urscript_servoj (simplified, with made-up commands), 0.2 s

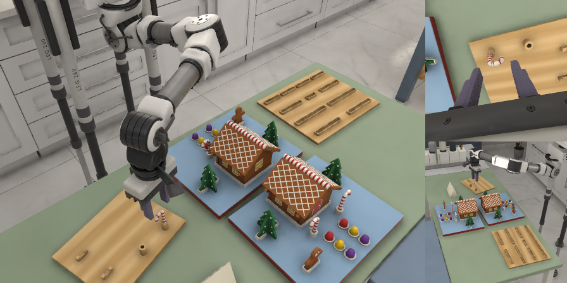R joints -14 107 97 79 72 88 -79, 770 -256 114, -1 2 -100, 27 -96 -2, 44. Torso joints 563. Base. Camera 1234 -487 781, -56 47 -68, 65 76 0
servoj([-0.2413, 1.8752, 1.6919, 1.3847, 1.2516, 1.5335, -1.3849])
rq_move(152)
set_torso([0.563])
set_base([0.000, 0.000, 0.0000])

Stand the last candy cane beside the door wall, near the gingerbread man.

servoj([-0.2431, 1.8760, 1.6977, 1.3840, 1.2528, 1.5305, -1.3939])
set_torso([0.553])
